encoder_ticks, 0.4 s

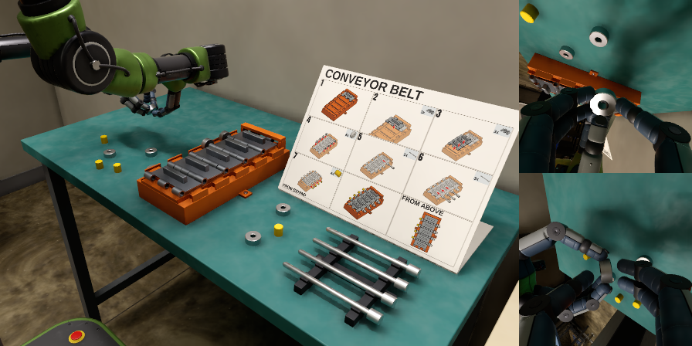R joints -6 8 75 76 -95 83, 461 11 973, -14 59 -80, 16 -78 -60, 27, tips 0 -22 145, 12 22 146, -12 21 146. L joints -8 -13 100 27 -40 -148, 459 32 962, 9 -74 -67, 95 26 -16, 23, tips 0 20 144, 12 -20 146, -12 -21 146. Torso joints 812. Base. Camera -155 -908 1379, 65 58 -50, 66 -75 0
1978,2140,2900,2917,971,2988,27,0,-22,145,12,22,146,-12,21,146,1953,1901,3183,2355,1590,363,23,0,20,144,12,-20,146,-12,-21,146,812,0,0,2048

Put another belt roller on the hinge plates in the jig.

1971,2140,2893,2918,980,2983,13,0,-12,145,12,11,146,-12,17,146,1953,1901,3183,2355,1590,363,8,0,8,140,12,-12,143,-12,-11,143,813,0,0,2048
